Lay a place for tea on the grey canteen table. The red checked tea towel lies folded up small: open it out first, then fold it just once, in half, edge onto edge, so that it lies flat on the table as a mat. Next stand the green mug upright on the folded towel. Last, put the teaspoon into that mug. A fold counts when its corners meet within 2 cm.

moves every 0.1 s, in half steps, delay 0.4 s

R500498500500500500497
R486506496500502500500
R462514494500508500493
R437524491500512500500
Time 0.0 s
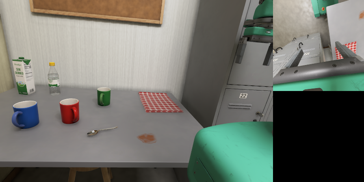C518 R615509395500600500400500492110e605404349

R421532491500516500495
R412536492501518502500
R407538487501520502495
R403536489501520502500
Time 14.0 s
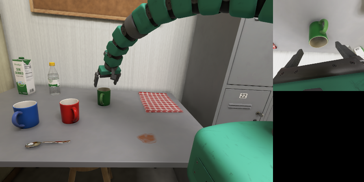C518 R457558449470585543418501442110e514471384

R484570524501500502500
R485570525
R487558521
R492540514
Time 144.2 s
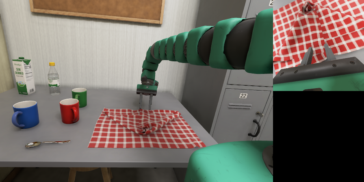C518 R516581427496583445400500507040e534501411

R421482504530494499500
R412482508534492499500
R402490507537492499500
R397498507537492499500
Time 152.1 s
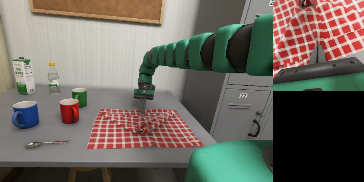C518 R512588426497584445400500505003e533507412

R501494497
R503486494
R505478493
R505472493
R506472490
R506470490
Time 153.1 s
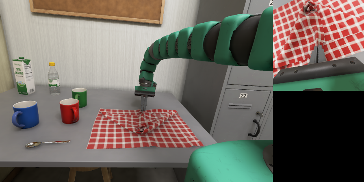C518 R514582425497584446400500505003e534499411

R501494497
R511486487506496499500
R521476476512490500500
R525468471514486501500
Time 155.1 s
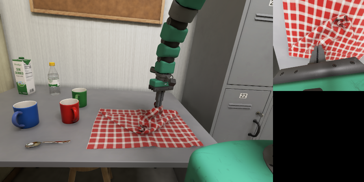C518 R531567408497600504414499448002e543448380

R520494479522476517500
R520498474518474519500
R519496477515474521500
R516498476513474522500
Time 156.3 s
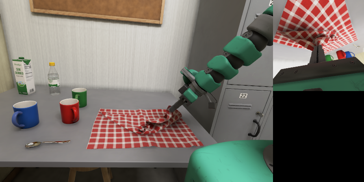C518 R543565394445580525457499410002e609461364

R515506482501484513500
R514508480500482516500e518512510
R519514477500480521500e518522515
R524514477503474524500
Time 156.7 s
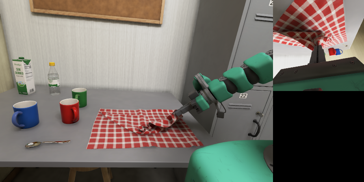C518 R548568390431569521471500404002e631481350

R524512477504472526500
R525516471504472526500
R525518471503474524500
R528518469501476522500
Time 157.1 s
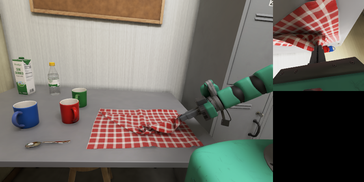C518 R551570385419558512484498401002e637487349

R530518464501480518500e503528537
R530516468500486512500e508520530
R516508479499490505500e504512519
Re498504508
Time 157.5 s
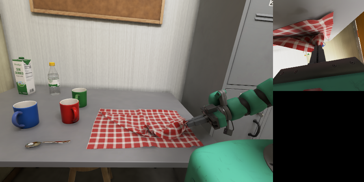C518 R557573379409541498502500400002e639494354

hold
R501496497
hold
hold
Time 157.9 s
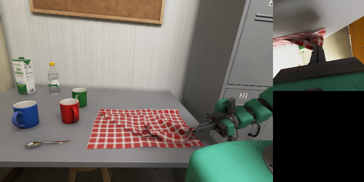C518 R562577375406534491510501400002e640499359

hold
R503498501500500500532
R507498500e503498510
R523494500e513490514
R540486502e522480510
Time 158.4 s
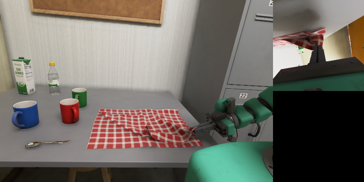C518 R562576375407534490510500401002e640498359

R550464506500500493500e529454494
R544446504501500486500
R508444502502498480500
R468456500502496476500
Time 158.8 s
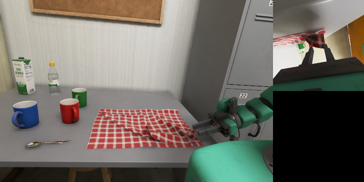C518 R565576375407534490510500401034e641497361

R452476501503496470503
R452488501506496466500
R444496500506494466500
R437496500506494466500
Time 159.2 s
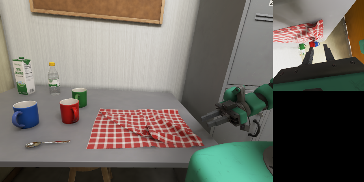C518 R570566376411545490511500401034e645484358

R439500503506496466500
R437500507506494466503
R437502516506494466500
R441504518507494468500
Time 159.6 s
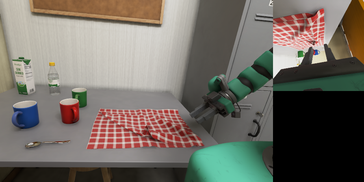C518 R559564376426566488516500401037e632468362

R448502519507484477500
R456502519505474488500
R460504523504468495500
R461504525505466497500e426502536
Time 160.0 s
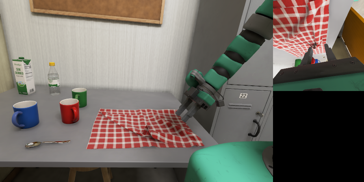C518 R546565378446583488521499402040e607456370

R463504524505464497500
R464506530504466495500
R467508531502466496500
R466508534504466495500
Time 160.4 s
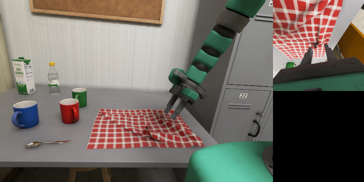C518 R536566383456588482539501408040e585452377

R469508534505466497500
R469508534505466497500
R473510532504466495500
R474510534504466495500
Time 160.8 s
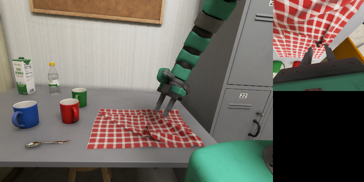C518 R529568390465590473562501422040e569453384

R477512532501466497500
R478514534499468498500
R480514533492470502500
R482516532486470504500
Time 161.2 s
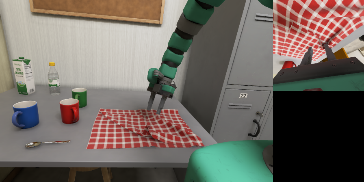C518 R522570397476592468580500440040e555456390

R484518532482470506500
R488518530482472506500
R490520531481472504500
R491522528481472504500
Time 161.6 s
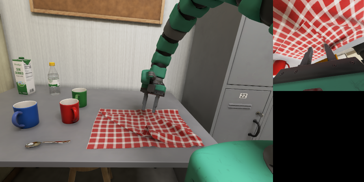C518 R517574404484590459592499461040e544464396

R494518525484476505500e488584535
R496514521486480504500e497578530
R495512515489482504500e497576518
R497510506e497548511
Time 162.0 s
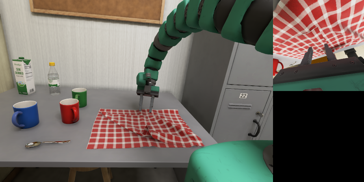C518 R514578411492583444599498483040e537479405

R502504499498498501500e502520499
Re501502502
hold
hold
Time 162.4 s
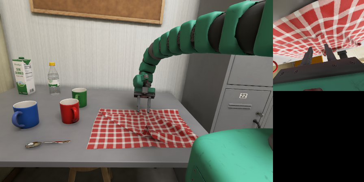C518 R513581415499576436600500499040e534496411

hold
R500498500
R502512499501498502500
R502526496501496502500
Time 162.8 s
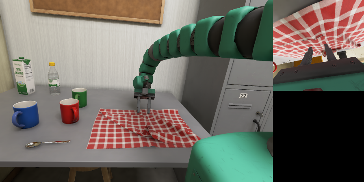C518 R513582415499576435600500498040e534498411

R502526496
R501516497
R502508499
R500506500
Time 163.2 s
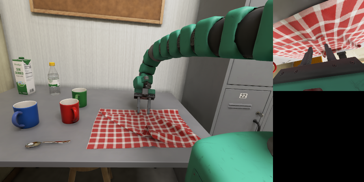C518 R513584415499577436600500499040e534499411

hold
hold
hold
R499498498503500501494
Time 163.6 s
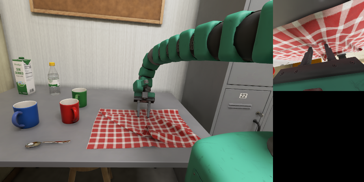C518 R514588415500576436600500500040e534503411

R499498498501500502490
R501498497500500500490
R502500499500502500490
hold
R501498497500500500490
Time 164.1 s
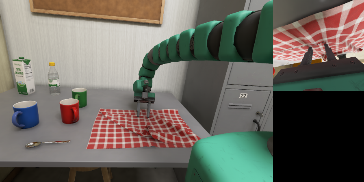C518 R513588415499577436600501500030e534503411

R501498497500500500490
R499498498500500500494
hold
R501500497500500500497
